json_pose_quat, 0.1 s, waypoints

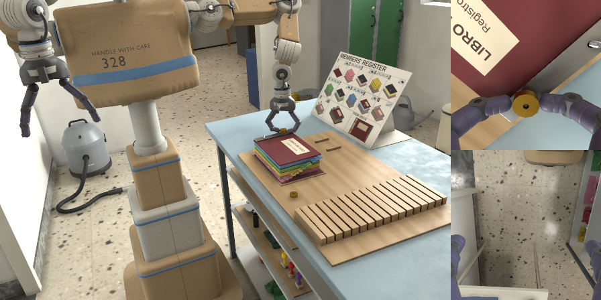R 470 -217 394, 0 0 -100, 0 100 0, 126, tips 0 -74 146, 0 74 147. L 185 475 80, 0 0 -100, -67 -74 0, 26, tips 0 21 130, 0 -21 131. Base. Camera 1310 -108 679, -85 26 -46, 34 93 -10
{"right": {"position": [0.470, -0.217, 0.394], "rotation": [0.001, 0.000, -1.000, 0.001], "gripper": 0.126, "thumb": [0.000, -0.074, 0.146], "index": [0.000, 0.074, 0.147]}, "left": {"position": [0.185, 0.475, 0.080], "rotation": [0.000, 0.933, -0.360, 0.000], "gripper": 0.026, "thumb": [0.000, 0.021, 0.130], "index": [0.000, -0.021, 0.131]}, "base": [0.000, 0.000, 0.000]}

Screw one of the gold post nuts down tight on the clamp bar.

{"right": {"position": [0.470, -0.217, 0.395], "rotation": [0.000, 0.000, -1.000, 0.000]}, "left": {"position": [0.184, 0.476, 0.080], "rotation": [0.001, 0.926, -0.379, -0.001], "gripper": 0.020, "index": [0.000, -0.017, 0.131]}}
